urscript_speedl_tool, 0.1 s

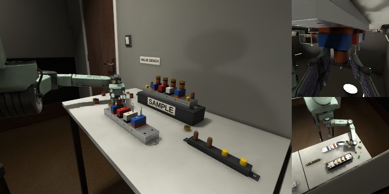R -127 233 662, 25 13 -96, 97 0 25, 38. Base. Camera 1175, 0 32 95, 100 -1 0

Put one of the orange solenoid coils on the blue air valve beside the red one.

speedl(in_tool([-0.034, -0.023, -0.038, -0.01, 0.23, 0.01]), a=5)
rq_move(173)
set_base([0.000, 0.000, 0.00])
